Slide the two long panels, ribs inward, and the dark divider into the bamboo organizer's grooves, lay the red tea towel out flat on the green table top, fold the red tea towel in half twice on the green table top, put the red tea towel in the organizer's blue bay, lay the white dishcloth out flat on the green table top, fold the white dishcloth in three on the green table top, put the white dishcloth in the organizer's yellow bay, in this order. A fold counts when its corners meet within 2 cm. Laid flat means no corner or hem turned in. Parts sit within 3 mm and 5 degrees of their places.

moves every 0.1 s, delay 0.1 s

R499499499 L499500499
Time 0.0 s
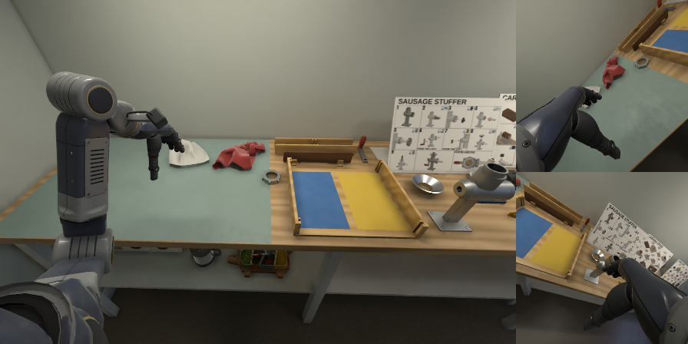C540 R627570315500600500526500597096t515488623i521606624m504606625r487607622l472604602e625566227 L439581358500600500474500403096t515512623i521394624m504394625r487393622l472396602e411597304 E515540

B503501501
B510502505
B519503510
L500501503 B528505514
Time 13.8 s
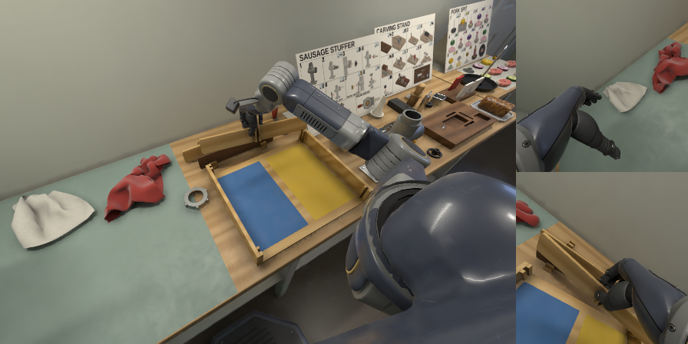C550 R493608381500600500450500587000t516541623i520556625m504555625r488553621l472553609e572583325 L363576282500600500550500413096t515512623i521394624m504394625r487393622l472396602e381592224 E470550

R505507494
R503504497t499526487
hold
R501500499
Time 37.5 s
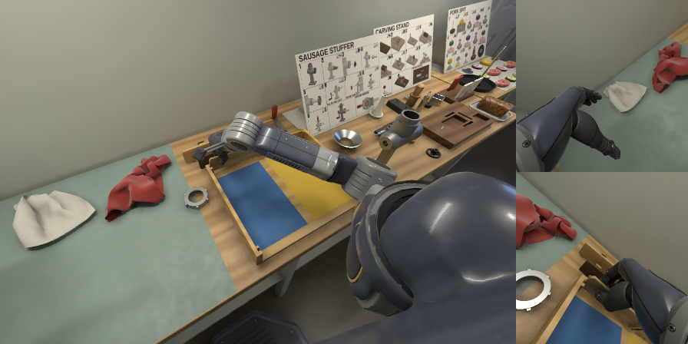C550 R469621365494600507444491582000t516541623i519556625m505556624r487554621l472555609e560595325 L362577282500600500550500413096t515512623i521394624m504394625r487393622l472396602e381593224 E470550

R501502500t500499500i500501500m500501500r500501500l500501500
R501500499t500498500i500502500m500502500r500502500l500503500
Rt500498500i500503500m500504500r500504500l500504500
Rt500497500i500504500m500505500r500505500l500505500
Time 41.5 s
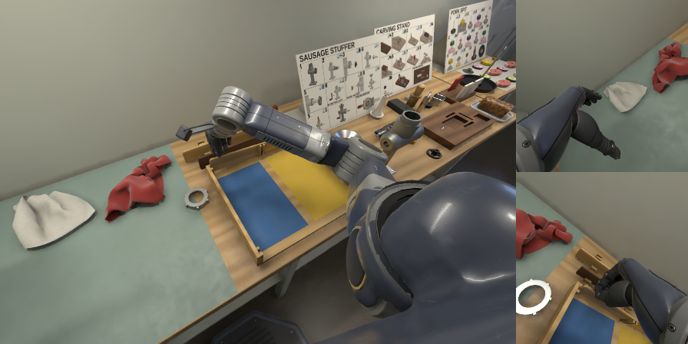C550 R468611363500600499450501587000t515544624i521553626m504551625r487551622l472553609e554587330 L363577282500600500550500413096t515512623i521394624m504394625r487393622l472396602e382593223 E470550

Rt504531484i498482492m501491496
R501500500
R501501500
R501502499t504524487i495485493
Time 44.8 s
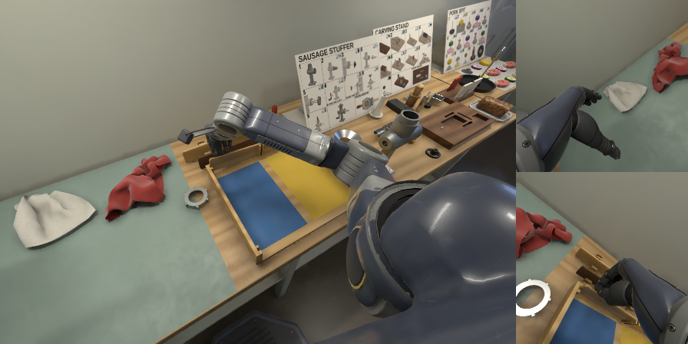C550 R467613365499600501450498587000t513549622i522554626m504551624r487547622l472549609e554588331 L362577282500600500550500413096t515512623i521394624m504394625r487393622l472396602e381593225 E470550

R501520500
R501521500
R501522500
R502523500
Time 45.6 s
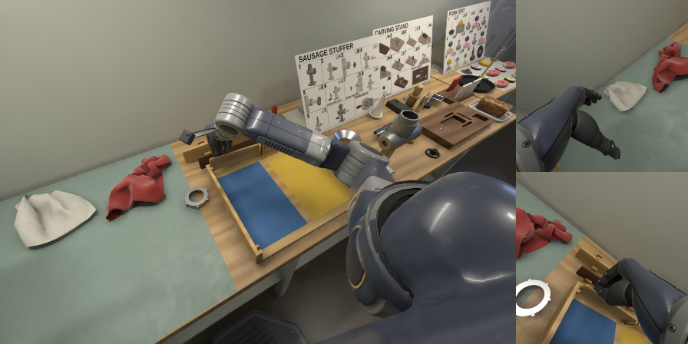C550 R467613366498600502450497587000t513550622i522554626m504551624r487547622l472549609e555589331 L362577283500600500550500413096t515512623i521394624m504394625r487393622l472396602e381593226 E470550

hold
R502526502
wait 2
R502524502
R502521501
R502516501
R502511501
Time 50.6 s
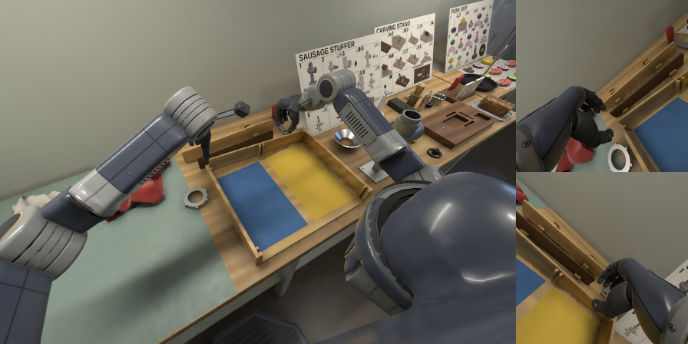C550 R522611395493599508439490579032t514523624i521570625m504570625r487571622l472573609e584589311 L465602361496600508538509408037t515479624i521428625m504426625r488427622l472425609e420574280 E470550

R509507504 L524514515t501490498i500505499m500503499l500502500
R506512503 L515516510501501500500t500499500i500501500m500503500
R502515501 L506518505t500493499i500504500m500503500
R499517499 L501519501t499504502i500498501m500500501
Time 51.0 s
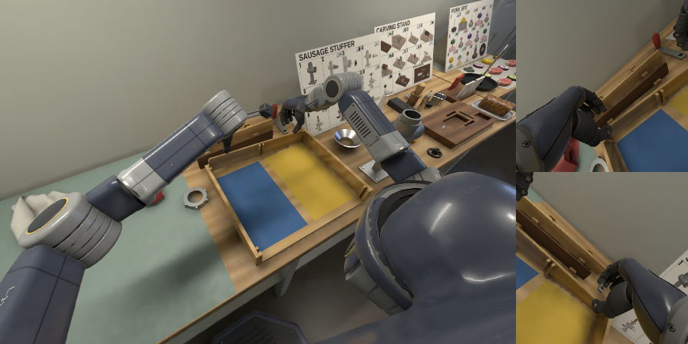C550 R525615397493599508439489579032t514523624i521570625m504570625r487571622l472573609e583591310 L473608366495600509537510408029t516474623i521430625m504429625r488429622l472427609e429575283 E470550

R499518499e498507496 L499520499t499503501i500499500m499500500e500507497
R500518499 L500519498
R500515499 L500514498m500501500
R500510499 L500510498
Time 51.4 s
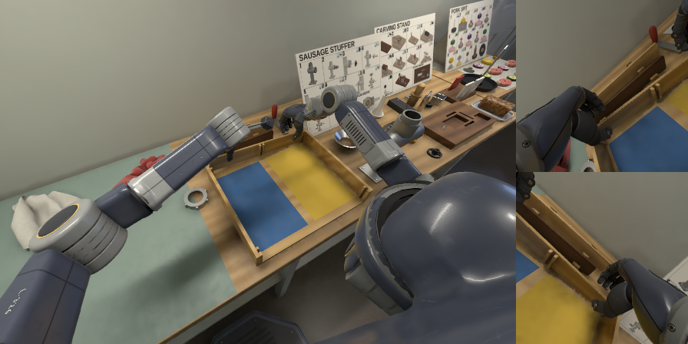C550 R525624397493599508439490579032t514523624i521570625m504570625r487571622l472573609e583595308 L473618367496599509537510408032t515477624i521430625m504429625r488429622l472427609e429578282 E470550

R499504498 L499505499
hold
hold
hold
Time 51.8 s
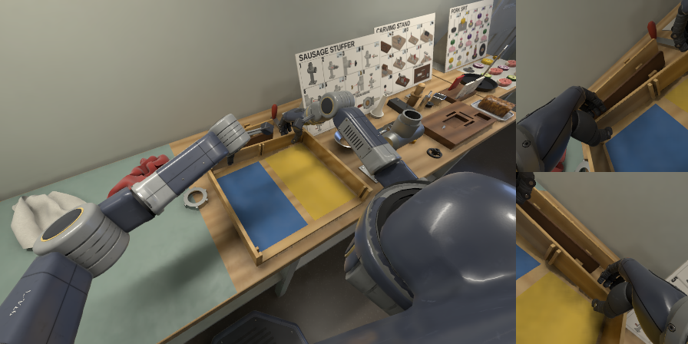C550 R525625397493599508439489579032t514523624i521570625m504570625r487571622l472573609e582596307 L473619367496599509537510408032t515477624i521430625m504430625r488429622l472427609e429579281 E470550

R500499499
hold
L499498497
hold
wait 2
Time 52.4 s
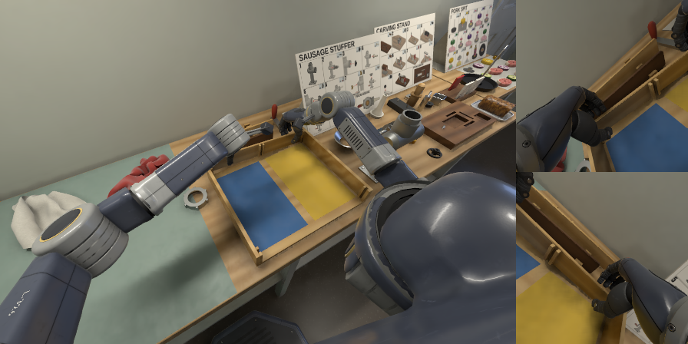C550 R525625397493599508439489579031t515524625i521570625m504570625r487571622l472573609e582596307 L473619366496599509537510408032t515477624i521430625m504430625r488429622l472428609e429579281 E470550

Rt501502500i500499500r500498500l500498500 Lt500499500r500502500l500502500
Rt501507499i500497500m500499500 Lt501494499i500501500m500502499
Rt500502500i500499500m501500500 Lt500498500i500502501m500502500
Ri500499500m500498500 Lt500494499i500502500m500502500
Rt500503500i500495500m500495500r500495500l500495500 Lt500501500i501500500m500500501r500502500l500501500
Lt500497500i500505500m500505500r500505500l500505500
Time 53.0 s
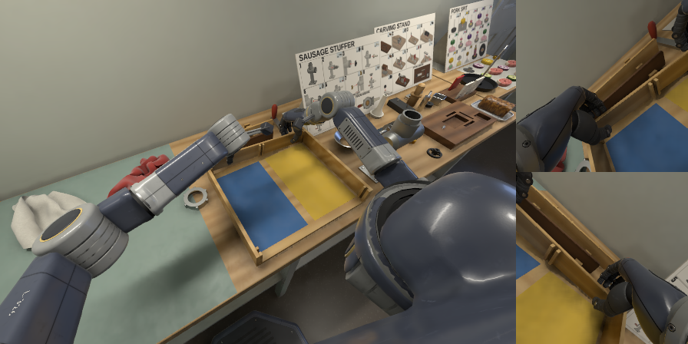C550 R525625397493599508439489579023t515528624i521566625m504567625r487567622l472569609e582596307 L473619366496599509537510408026t515472624i521431625m504432626r488432622l472429609e429579281 E470550

Rt500504500i500495500m500495500r500495500l500495500 Li500504500
Rt500501500i500499500m500499500 Li500505500m500505500r500504500l500505500
Rt500507498i500496499m500498499 Lt500498500m500501500
Rt500500499i500499500m499500500 Lt501488497i500507498m500503499
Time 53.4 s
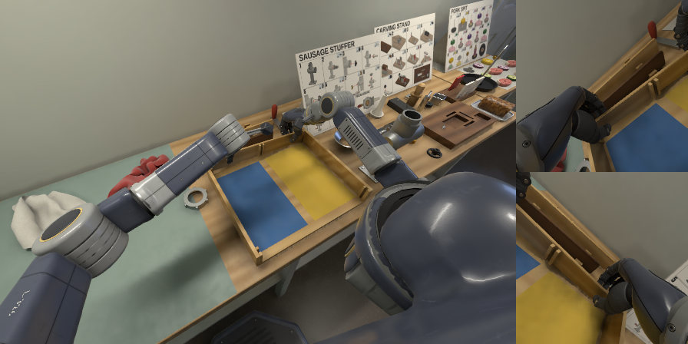C550 R525625397493599508439489579016t515532624i521562625m504564625r487563622l472565609e582596307 L473619366496599509537510408019t515470624i521436625m504437625r488436622l472435609e429579281 E470550

Rt500505499i500496499m500498500 Lt500499500i500501500m500501500
Rt501508498i500495499m500497500 Lt500495499i500503499m500503499
Rt500501501i500496500m500496500r500495500l500495500 Lt499505501i500497501m500500501r500504500l500504500
Rt499499502i500498501m500496501 Lt500499501i500503501m500504500r500505500l500505500
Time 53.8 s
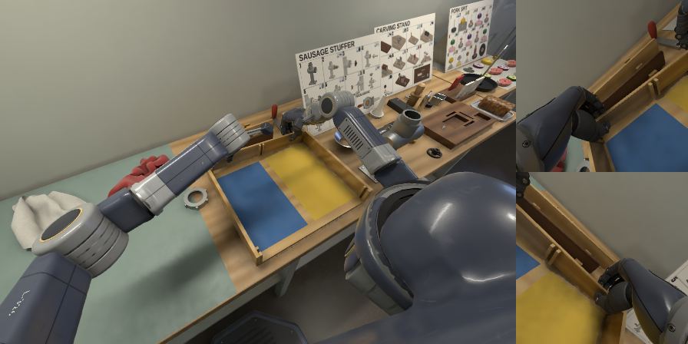C550 R525625397493599508439489579008t515536623i521557625m504560625r487561622l472563609e582596307 L473619366496599509537510408012t515466623i521439625m504439625r488439622l472438609e429579281 E470550

Rt499494502m500496501r500495500l500495500 Li500502501m500504500r500505500
Rt500506498i500496499m500498499 Li500505500m500504500l501502500
Rt502519493i499489496m500495497 Lt500497499i500503499m500501500
Rt503525490i499487495m501494497r500494500l500494500 Lt501488496i499508498m500503499
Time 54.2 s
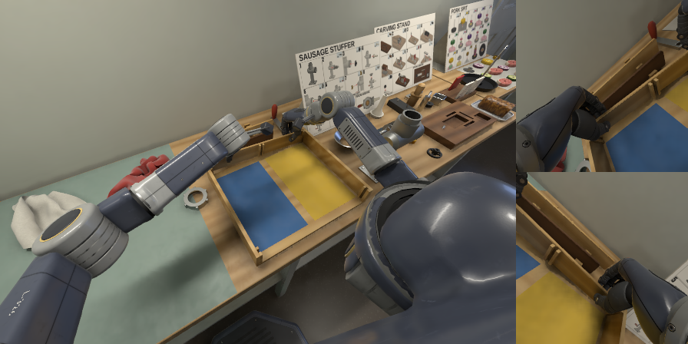C550 R525625397493599508439490579003t515538623i521555625m504557624r487557622l472559609e582596307 L473619366496599509537510408007t515464624i521442625m504443625r488442622l473440609e429579281 E470550

Rt502519493i499489496m501496499 Lt502481493i499511496m500505498r500505500l500505500
Rt501516494 Lt501485494
Rt502520491i499486494m500496498 Lt502484494i500512495m500504498
Rt503526487i499483492m500495497r501496498 Lt503476489i499517493m500506497
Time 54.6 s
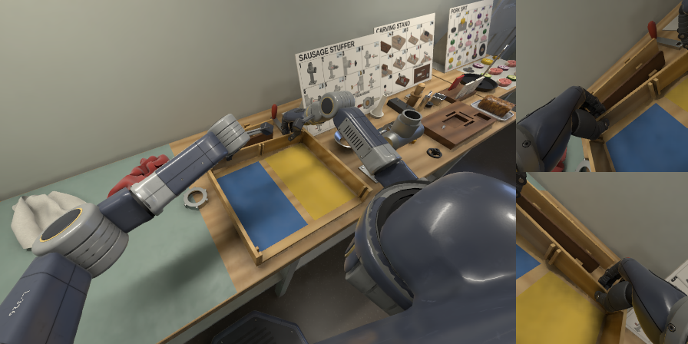C550 R525625397493599508439490579000t515539623i521555625m504554624r487552622l472554609e582596307 L473619366496599509537510408000t516460623i521444625m504445624r488446622l472445609e429579281 E470550

Ri499483492 Lt503475488r500504498
Rt503527487i499482492m500494497r501495498 Lt503474487i499518492m501508496l500502500
Rm500494498r501496498
Li499519492m501508497
Lt502474487
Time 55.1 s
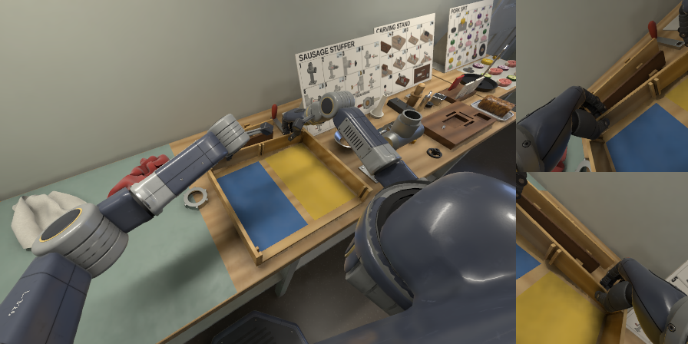C550 R525625397493599508439490578000t515539623i517555625m504554624r488552621l472554609e582596307 L473619366496599509537510408000t517460623i523444626m504446625r487447621l472447609e429579281 E470550

hold
R500497499
R500496499501500500500 L500500498501500499500
R500494499501500499500
R500492499 L500499498501500499500
R499490499501500499500 L500499498501500498500
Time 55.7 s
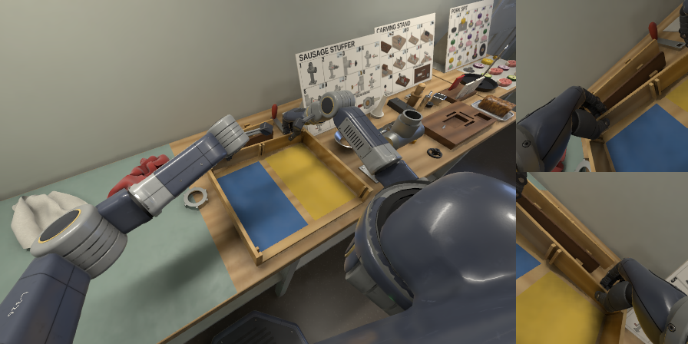C550 R525624397494600508439490578000t515539623i517555625m504554624r488552621l472554609e582595307 L473619366497599511537511408000t517460623i523444626m504446625r487447621l472447609e428580281 E470550

R499490498502500499500t502527487i503482492m500494497r500498499
R499490498502500498500
R499490499 L500501498501500499500
R499490499501500499500 L500501498501500498500
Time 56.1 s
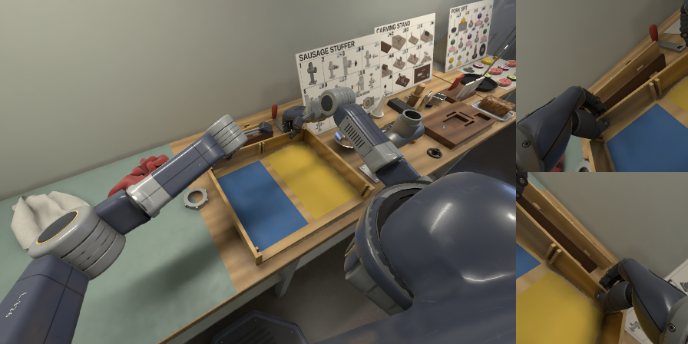C550 R525622397497599510438490578000t516539623i519555625m503554624r487552621l472554609e583594308 L472618366498599512538511408000t517460623i523444626m504446625r487447621l472447609e427580280 E470550

R499490499
R499492499501500499500 L501502498
R499491499 L501503498500501499500
hold
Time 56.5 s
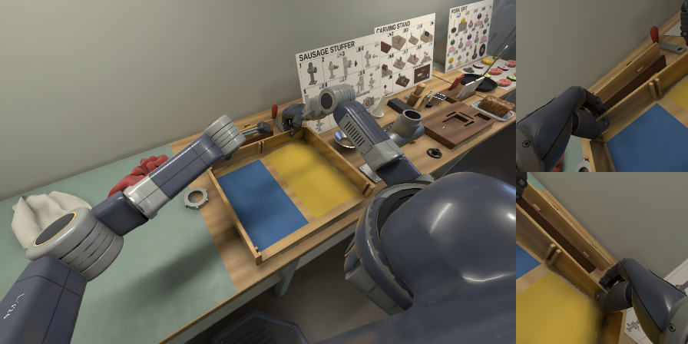C550 R525620397498599511438490578000t516539623i519555625m503553624r487552621l472554609e583593309 L472618366500599512537511408000t517460623i523444626m504446625r487447621l472447609e426581280 E470550

hold
R500495500 Lt501474487i496519491
hold
Rt500527487i501483492
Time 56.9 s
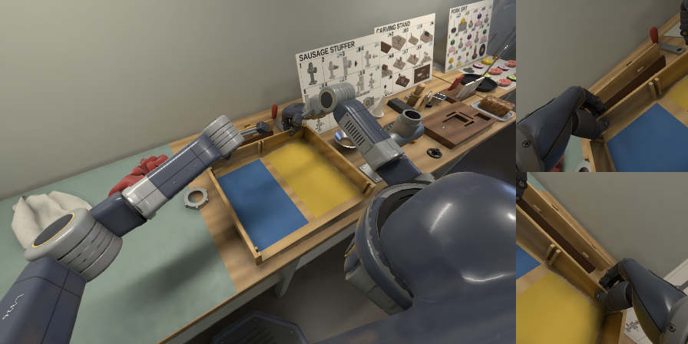C550 R525620397498599511438490578000t516539623i519555625m503553624r487551621l472554609e583593309 L472618366500599512538511408000t517460623i527445625m504446625r487448621l472447609e426581280 E470550

R500496499 Li493520490r501503499
R500497499i499484493r500499500 L503503498
R500499498500500501500i496487495m501495497 L502503498499500501500
R500500498 Li500518492
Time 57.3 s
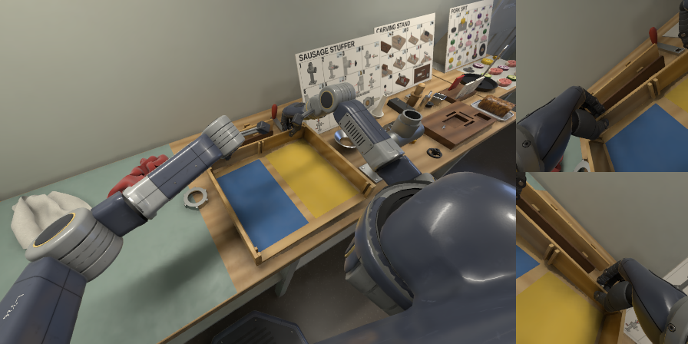C550 R525621397497599511438490578000t516539623i522555626m504553624r487552622l472554609e583594308 L473618366499599512537511408000t514459623i518444625m504445625r488447622l472447609e426581280 E470550

R500501498499500501500t499527487i498484493r500498499
R500501498499500501500e500499500 L500502498499500501500
R500501498
R500501498500500501500i499482492m501493496 L500501498500500501500
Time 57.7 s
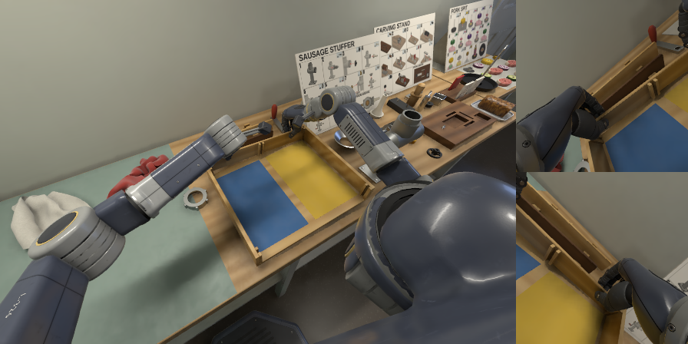C550 R525622396496599510438490578000t515539623i520555626m504554624r487552622l472554609e583594307 L473619366499599511537511408000t515459623i518444625m504445625r488447622l472447609e427580280 E470550

R500502499499500501500 L500501498500500501500
R500502499499500501500 L499500498499500502500
R500501498500500501500i502481491m500493496
R500501498500500501500 L499499498
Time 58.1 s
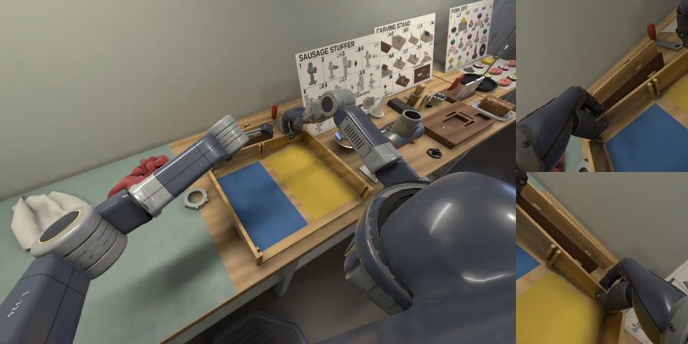C550 R525625396494599509438489578000t514539623i516555625m505554624r487552622l472554609e582596307 L473619366497599510536510407000t515459623i518444625m504445625r488447622l472447609e428580280 E470550

Ri503480491 L499499498500499501500
R500498498
hold
hold
Lt502483493i502513495m500505497r500502499
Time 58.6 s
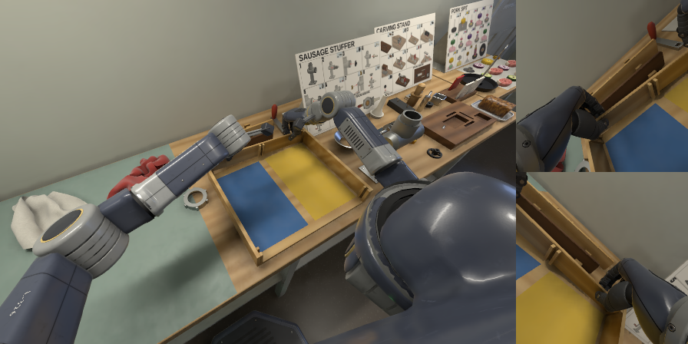C550 R525625397493599509439489578000t514539623i518555625m504554624r487552622l472554609e582596307 L473619366496599510537511408000t515460623i519444625m504445625r488447622l472447609e429580281 E470550

Lt500496498i501503499m500501499r500501500
Lt500501500i499499500m500499500r500499500l500499500
Lt500502500i499498500m500498500r500497500l500497500
Lt500503500i499497500m500497500r500496500l500496500
Lt499505500i499495500m500494500r500493500l500494500
Lt499509501i501493500m500492500r500492500l500489500
